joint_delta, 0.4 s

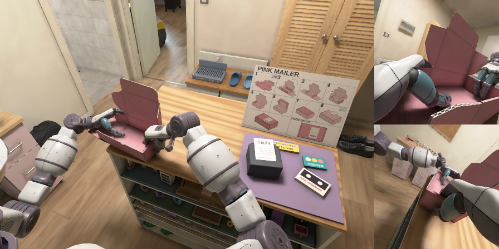R joints 73 32 -51 108 77 -69 -24, 645 37 919, 2 13 -99, 15 98 14, 5, tips 22 58 150, 30 82 153, 6 84 152. L joints 40 24 8 91 99 -66 -16, 731 247 912, 2 -90 -43, -88 18 -44, 76, tips 40 -14 153, 29 -112 155, 6 -110 154. Torso joints 450. Base. Camera 126 -342 1649, 67 29 -68, 38 -93 -3

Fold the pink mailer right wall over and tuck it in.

R535478467481474448527496t502518493i500488497m500498500 L500493498493498500471507t481508500i501502500 B500500500
